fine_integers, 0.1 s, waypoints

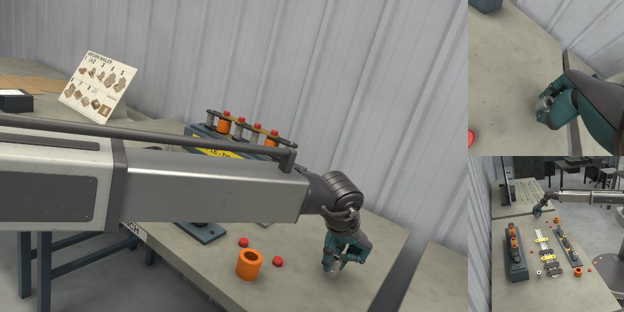R 828 -309 882, 0 0 -100, 98 -17 0, 21, tips 15 27 122, 24 62 123, 6 63 123, -8 31 75, -17 31 67. Base. Camera 170 -496 1311, 73 59 -35, 68 -71 21
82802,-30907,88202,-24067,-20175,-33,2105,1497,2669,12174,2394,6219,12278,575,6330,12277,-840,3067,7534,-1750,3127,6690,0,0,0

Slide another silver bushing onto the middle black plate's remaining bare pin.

82820,-30904,88328,-24089,-20158,44,605,1697,4769,11474,2194,5019,11978,575,5130,11877,-840,2967,7134,-1550,3127,6290,-32,50,0
